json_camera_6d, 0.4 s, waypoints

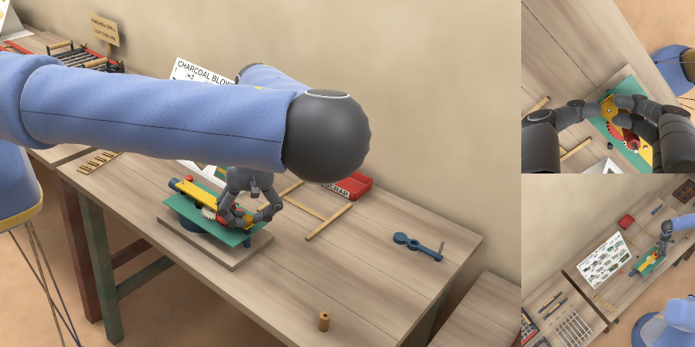R -30 117 1238, -4 83 56, -99 2 -11, 15, tips 0 -21 158, 15 16 159, -15 16 159. Base. Camera 889, 4 -83 -56
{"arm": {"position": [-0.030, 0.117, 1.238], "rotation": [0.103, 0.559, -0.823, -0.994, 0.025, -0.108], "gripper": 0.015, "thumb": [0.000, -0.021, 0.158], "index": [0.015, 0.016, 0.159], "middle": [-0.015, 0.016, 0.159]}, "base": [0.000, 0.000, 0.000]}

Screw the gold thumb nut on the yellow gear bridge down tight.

{"arm": {"position": [-0.030, 0.116, 1.238], "rotation": [0.102, 0.555, -0.825, -0.994, 0.028, -0.104], "gripper": 0.022, "thumb": [0.000, -0.025, 0.158], "index": [0.015, 0.021, 0.160], "middle": [-0.015, 0.021, 0.160]}, "base": [0.000, 0.000, 0.000]}
